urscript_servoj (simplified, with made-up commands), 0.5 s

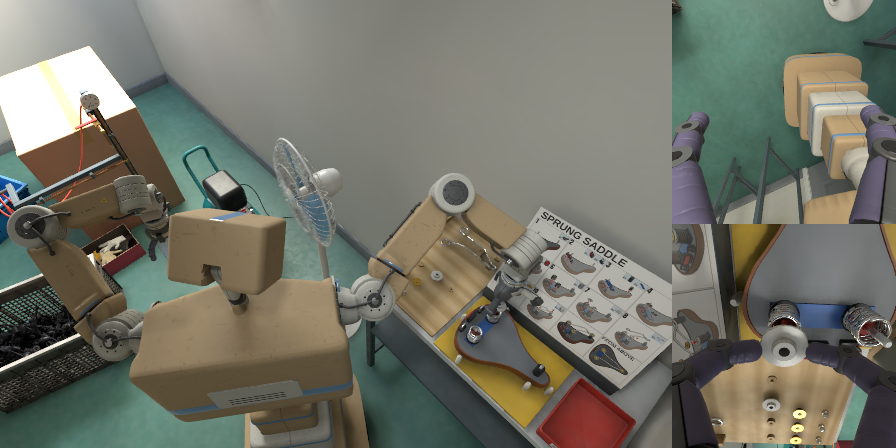R joints 129 41 85 103 62 22 -4, 75 -657 141, 0 0 -100, -55 84 0, 33, tips 0 -25 130, 0 25 131. L joints 134 34 -105 117 -83 35 -100, 331 238 264, 0 0 -100, 0 -100 0, 126, tips 0 75 146, 0 -74 147. Torso joints 498. Base. Camera -414 -197 1203, 63 -3 -77, -13 -99 -7
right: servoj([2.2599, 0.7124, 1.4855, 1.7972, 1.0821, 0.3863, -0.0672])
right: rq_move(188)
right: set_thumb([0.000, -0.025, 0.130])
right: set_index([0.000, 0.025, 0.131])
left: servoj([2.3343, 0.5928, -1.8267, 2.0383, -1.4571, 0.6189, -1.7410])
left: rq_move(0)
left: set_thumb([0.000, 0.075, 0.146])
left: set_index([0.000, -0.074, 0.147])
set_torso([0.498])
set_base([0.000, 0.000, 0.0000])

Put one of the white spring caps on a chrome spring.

right: servoj([2.2364, 0.7288, 1.5235, 1.7966, 1.0638, 0.3587, -0.0690])
right: rq_move(218)
right: set_thumb([0.000, -0.019, 0.128])
right: set_index([0.000, 0.015, 0.126])
set_base([0.000, 0.000, -0.0001])
